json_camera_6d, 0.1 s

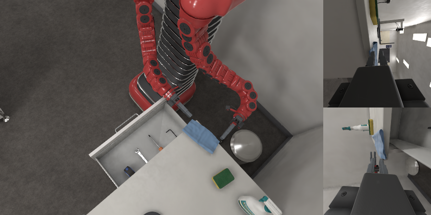R 151 41 1283, 70 72 -4, -10 15 98, 13. L 328 157 1258, -67 70 -27, 6 -31 -95, 13. Camera 1395, 9 -35 -93
{"right": {"position": [0.151, 0.041, 1.283], "rotation": [-0.712, 0.680, -0.177, -0.098, 0.153, 0.983], "gripper": 0.013}, "left": {"position": [0.328, 0.157, 1.258], "rotation": [0.742, 0.649, -0.168, 0.055, -0.310, -0.949], "gripper": 0.013}}

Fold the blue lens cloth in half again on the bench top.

{"right": {"position": [0.149, 0.038, 1.276], "rotation": [-0.712, 0.687, -0.145, -0.080, 0.125, 0.989], "gripper": 0.013}, "left": {"position": [0.327, 0.153, 1.261], "rotation": [0.739, 0.652, -0.169, 0.055, -0.309, -0.949], "gripper": 0.013}}
